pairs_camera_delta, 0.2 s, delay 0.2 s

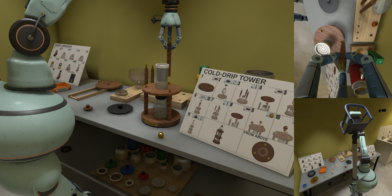R 106 -242 1067, -1 94 34, 89 -15 43, 14, tips 0 -16 145, 13 7 145, -13 7 145. Base. Camera 473, 0 -94 -34

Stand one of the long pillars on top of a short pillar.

position x=+3 y=+11 z=-8 rotation rx=-0.1 ry=+0.0 rz=+0.0 grip=-14 thumb thumb_x=+0 thumb_y=+10 thumb_z=-5 index index_x=-13 index_y=-7 index_z=-7 middle middle_x=+12 middle_y=-8 middle_z=-7 | base forward=+0 left=+0 turn_left=+0.0
